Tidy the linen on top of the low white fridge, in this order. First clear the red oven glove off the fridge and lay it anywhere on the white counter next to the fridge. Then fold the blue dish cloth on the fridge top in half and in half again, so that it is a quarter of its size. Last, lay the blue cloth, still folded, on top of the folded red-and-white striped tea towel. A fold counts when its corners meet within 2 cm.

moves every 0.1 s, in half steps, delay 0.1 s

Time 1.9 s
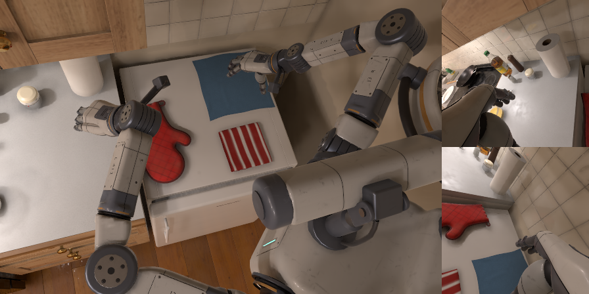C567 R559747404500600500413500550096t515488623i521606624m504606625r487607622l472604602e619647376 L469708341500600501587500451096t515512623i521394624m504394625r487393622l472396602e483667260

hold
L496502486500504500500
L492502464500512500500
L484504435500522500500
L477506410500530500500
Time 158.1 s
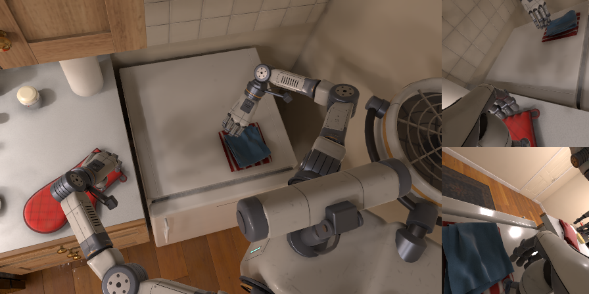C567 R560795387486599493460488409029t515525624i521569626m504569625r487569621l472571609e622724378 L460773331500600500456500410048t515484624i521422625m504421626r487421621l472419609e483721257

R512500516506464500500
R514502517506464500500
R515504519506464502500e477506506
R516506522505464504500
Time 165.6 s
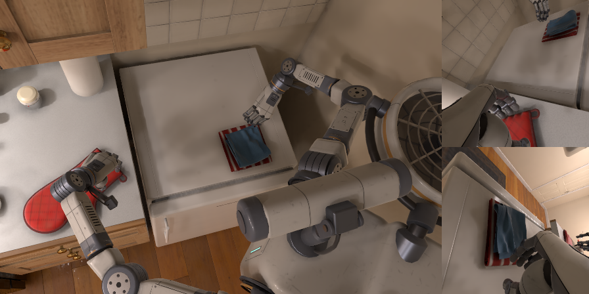C567 R576798401463592511472500404029t515525624i521568626m504569625r487569621l472571609e630719375 L460773331500600500456500410048t515484624i521422625m504421626r487421621l472419609e483721257

R531494461502500507500e553534443
R536492450503500511500e555544429
R538496445503500511500e552544418
R537500446503500509500e540544416
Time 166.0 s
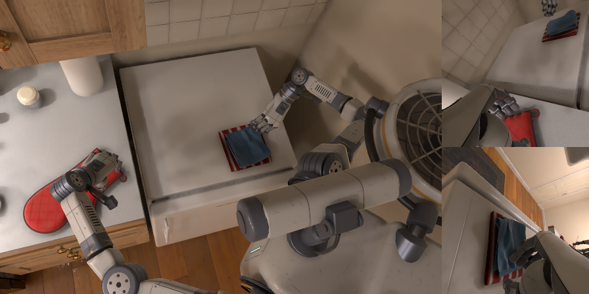C567 R583796392457589513472500404029t515525624i521568626m504569625r487569621l472571609e640726363 L460773331500600500456500410048t515484624i521422625m504421626r487421621l472419609e483721257

R530506455504500507500e526540427
R524512463502500507500e513534443
R513518479e502526467
R503520490e496520486
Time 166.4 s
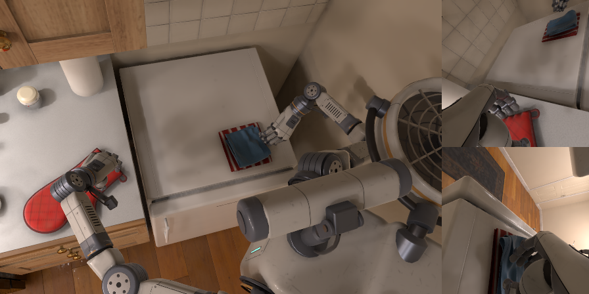C567 R589798382452587514472500404029t515525624i521568626m504569625r487569621l472571609e646735347 L460773331500600500456500410048t515484624i521422625m504421626r487421621l472419609e483721257

Re495512496
hold
R500500500
hold
hold
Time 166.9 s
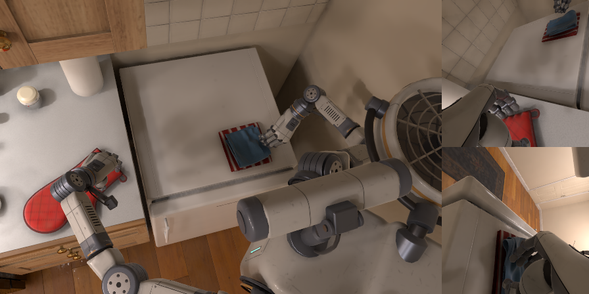C567 R589800382452587514472500404029t515525624i521568626m504569625r487569621l472571609e646738345 L460773331500600500456500410048t515484624i521422625m504421626r487421621l472419609e483721257

R504500495
R505500491e500510485
R505504489e498516480
R503506490e496516484
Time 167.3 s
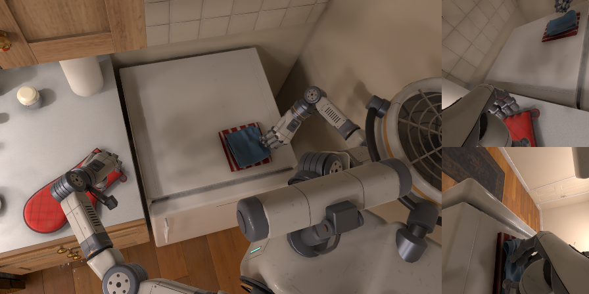C567 R590800380452587514472500404029t515525624i521568626m504569625r487569621l472571609e646739344 L460773331500600500456500410048t515484624i521422625m504421626r487421621l472419609e483721257

R503508490
R502508492
R505504491
R505502489
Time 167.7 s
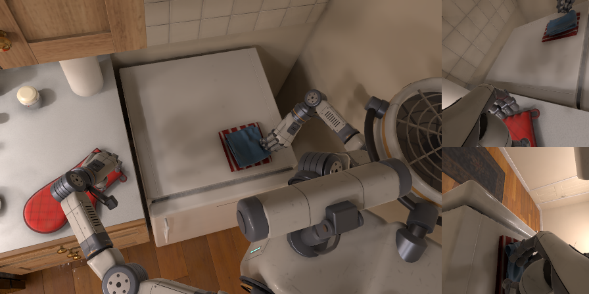C567 R590802378452587514472500404029t515525624i521568626m504569625r487569621l472571609e645741341 L460773331500600500456500410048t515484624i521422625m504421626r487421621l472419609e483721257

R505502489
R503502489
hold
hold
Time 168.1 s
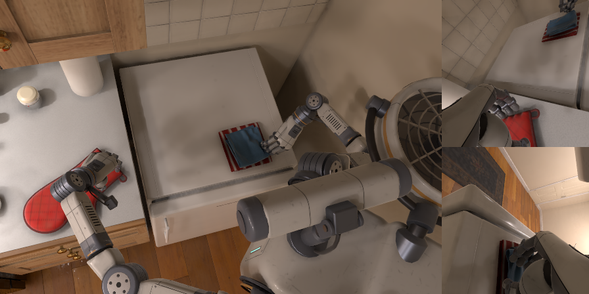C567 R591802376452587514472500404029t515525624i521568626m504569625r487569621l472571609e646741339 L460773331500600500456500410048t515484624i521422625m504421626r487421621l472419609e483721257

hold
R501502502
R501504502
R501504502
R501504504
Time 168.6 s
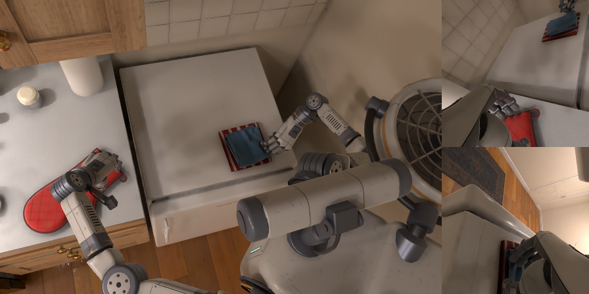C567 R591803376452587514472500404029t515525624i521568626m504569625r487569621l472571609e646741339 L460773331500600500456500410048t515484624i521422625m504421626r487421621l472419609e483721257

R499506502
R500506500
R500504500
R499502502499500502500
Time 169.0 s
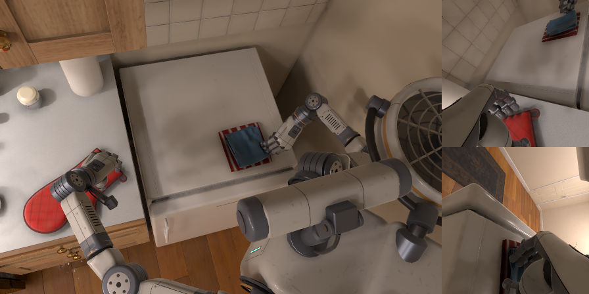C567 R591804377452587514472500404029t515525624i521568626m504569625r487569621l472571609e646741339 L460773331500600500456500410048t515484624i521422625m504421626r487421621l472419609e483721257

hold
hold
R498500499
hold
R498502499
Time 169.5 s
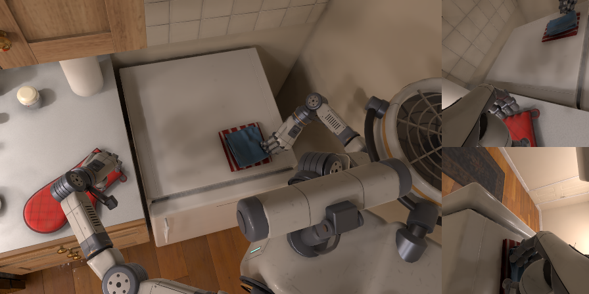C567 R591804377451586514472499404029t515525624i521568626m504569625r487569621l472571609e646742340 L460773331500600500456500410048t515484624i521422625m504421626r487421621l472419609e483721257

hold
R501500498
R502500494
R502500492
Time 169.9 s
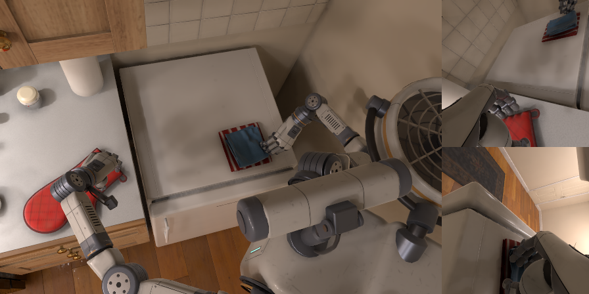C567 R591804377451586514472500404029t515525624i521568625m504569625r487569621l472571609e646742339 L460773331500600500456500410048t515484624i521422625m504421626r487421621l472419609e483721257

R502500492
hold
hold
hold
